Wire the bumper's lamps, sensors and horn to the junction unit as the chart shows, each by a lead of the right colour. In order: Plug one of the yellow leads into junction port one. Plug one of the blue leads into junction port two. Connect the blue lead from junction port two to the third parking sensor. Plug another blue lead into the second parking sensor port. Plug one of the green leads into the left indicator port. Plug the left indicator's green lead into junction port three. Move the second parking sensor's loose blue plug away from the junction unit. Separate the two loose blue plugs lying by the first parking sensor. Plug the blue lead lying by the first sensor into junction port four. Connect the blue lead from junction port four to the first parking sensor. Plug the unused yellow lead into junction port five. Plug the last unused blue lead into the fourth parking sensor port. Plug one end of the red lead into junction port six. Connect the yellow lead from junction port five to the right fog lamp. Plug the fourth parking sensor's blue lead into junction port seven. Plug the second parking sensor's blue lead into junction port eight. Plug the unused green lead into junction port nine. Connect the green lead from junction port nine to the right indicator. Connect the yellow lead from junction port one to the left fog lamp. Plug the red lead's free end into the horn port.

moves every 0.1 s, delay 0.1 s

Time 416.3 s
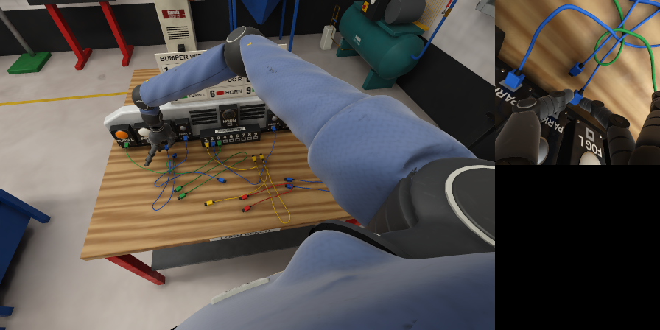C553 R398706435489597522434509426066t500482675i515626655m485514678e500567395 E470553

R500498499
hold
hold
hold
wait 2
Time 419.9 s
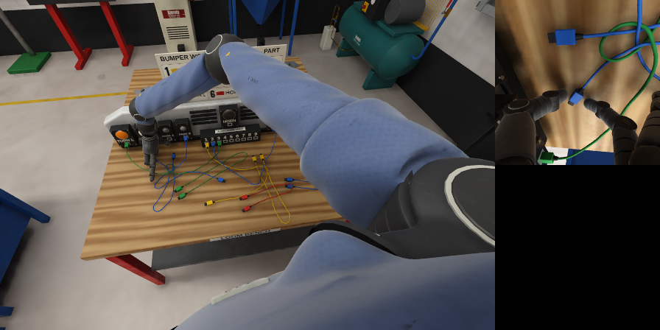C553 R381716425477597509502509400080t500472675i515626655m485523677e488569389 E470553

hold
hold
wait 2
R501487496e497493501
R502476493e503483504
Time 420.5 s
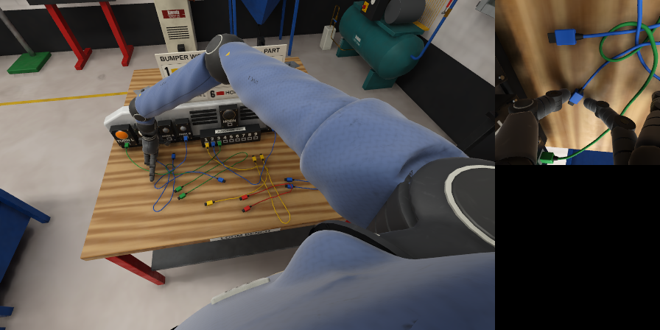C553 R381716425477597509502509400076t500476676i515626655m485523678e488569389 E470553

R505470492500505500500e509481506
R510474491500511500500
R516482496500519500500
R521492501500526499500
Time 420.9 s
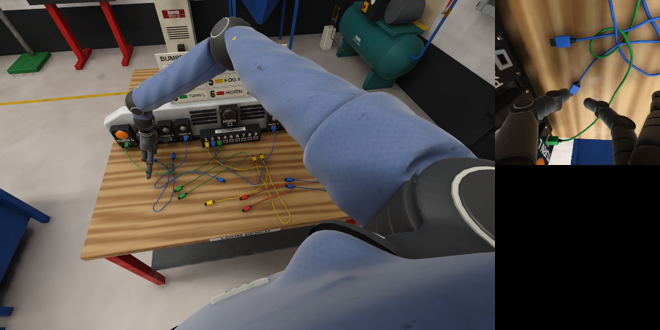C553 R384705422478597511495510401076t500476676i515626655m485523678e493560393 E470553

R522498504499530499500
R522500505499530500500e508512503
R523503504500530500500e507512502
R523504504500530499500e505515500
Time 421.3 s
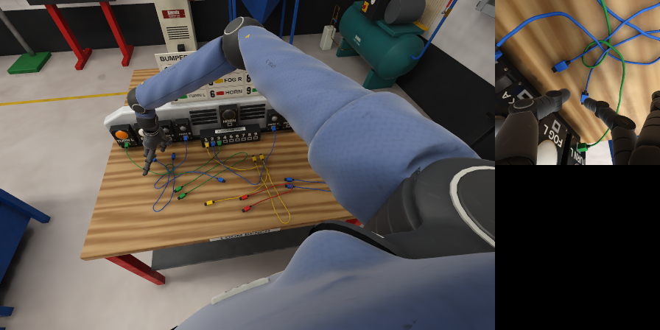C553 R393704424484597518455509411076t500476676i515626655m485522678e500562395 E470553

R521505504500528499500e500516498
R519507504500526499500
R516507503500520499500
R511504502501514499500
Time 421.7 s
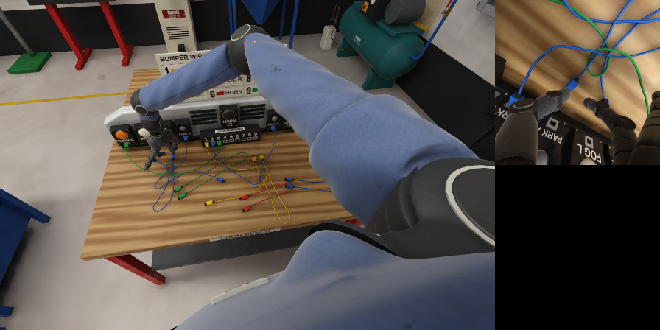C553 R403707427493597523422509437076t500476676i515626655m485522678e503567396 E470553

R505501500501507500500
hold
R500498499500500500500
hold
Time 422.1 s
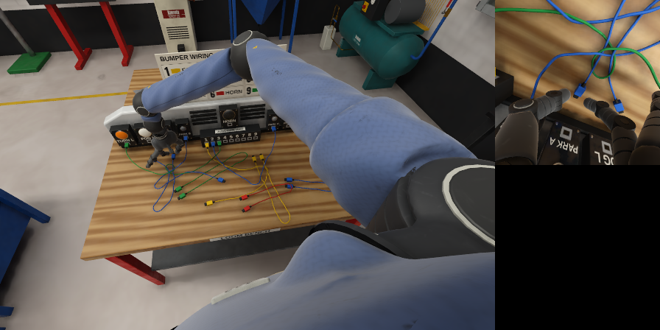C553 R406708428496597524415509448076t500476676i515626655m485522678e504570395 E470553

R499499498
R497505496
R495511495500499499500
R496513496
